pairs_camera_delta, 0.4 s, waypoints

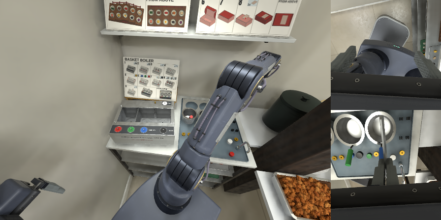R 433 -61 674, -2 66 75, 99 10 -7, 2. L -312 258 283, 0 67 75, 39 -68 61, 110. Base. Head -47 48. Camera 764, 0 -67 -74

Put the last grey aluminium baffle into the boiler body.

R: position x=-152 y=-8 z=-8 rotation rx=+0.0 ry=-0.7 rz=-1.0 grip=-2 | L: position x=+0 y=+0 z=+0 rotation rx=+0.1 ry=+0.1 rz=+0.0 | base forward=+0 left=+0 turn_left=+0.0
